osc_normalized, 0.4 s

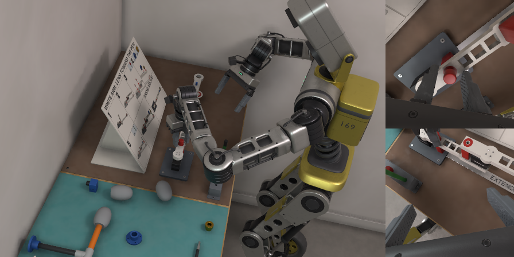R 347 38 1026, 29 48 -83, 84 -55 -3, 108. L 445 214 926, 0 0 -100, -64 -77 0, 34. Base. Camera 28 1473 2219, 21 -70 -68, -92 -38 10

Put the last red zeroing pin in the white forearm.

[0.000, 0.000, 0.000, 0.000, 0.000, 0.000, -0.96, 0.000, 0.000, 0.130, 0.000, 0.000, 0.000, 0.38, 0.000, 0.000, 0.000]
